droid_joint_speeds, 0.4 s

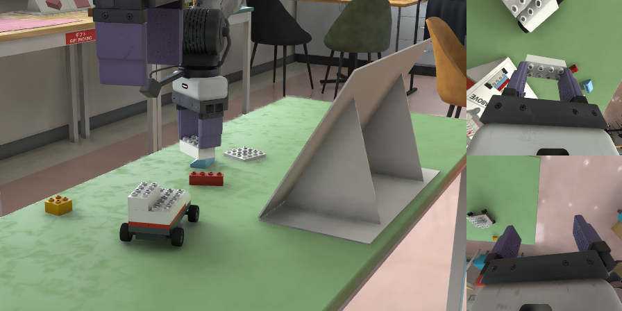R joints 27 61 -17 123 73 -114 41, 401 -381 1044, 0 0 -100, 0 -100 0, 94. L joints 57 43 -100 125 50 -79 -48, 318 152 828, 0 0 -100, -69 72 0, 57. Torso joints 393. Base. Camera 602 -986 1151, -19 94 -29, 98 20 2

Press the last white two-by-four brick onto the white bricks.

[0.00, 0.00, 0.00, 0.00, 0.00, 0.00, 0.00, 0.00, 0.15, -0.69, -0.14, -0.24, 0.13, -0.10, -0.75, 0.51, 0.001, 0.000, 0.000, 0.000]
